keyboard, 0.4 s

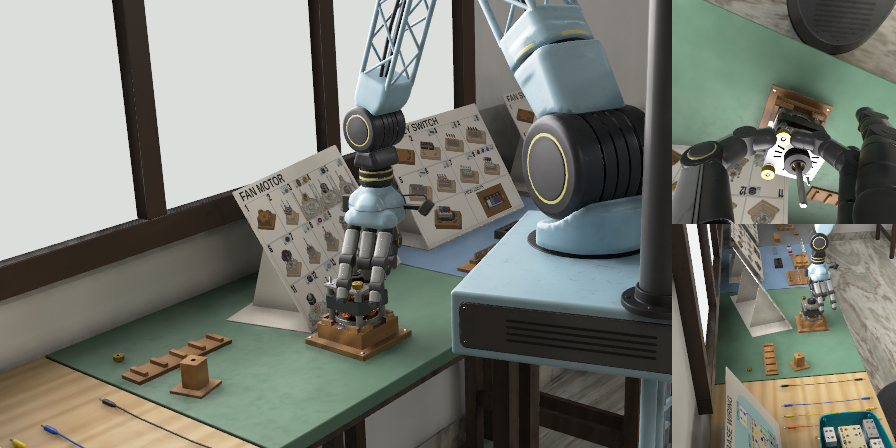R 46 607 1685, -1 100 0, -40 0 -91, 14, tips 0 -21 157, 30 101 174, 0 17 159, -30 101 174. Base. Camera 1524, -2 29 96, 100 6 0

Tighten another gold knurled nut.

> f1 z2 thumb 0 -5 2 middle 0 9 4 ring 0 1 0
